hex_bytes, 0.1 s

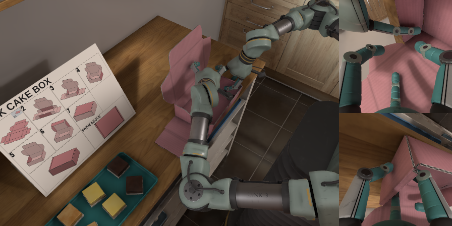R 242 790 772, -28 96 4, -66 -16 -74, 42, tips 0 -13 148, 5 8 146, -57 33 153. L 157 699 753, 20 41 89, 1 91 -42, 71, tips 0 47 147, 27 -16 146, -45 -26 146. Base. Camera 1686, 1 78 62, 100 -1 0

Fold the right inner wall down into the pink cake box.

800800800800800800CE58008008008008008008008008008027FF8038008008009088007EE8007F280880081180A800800800800
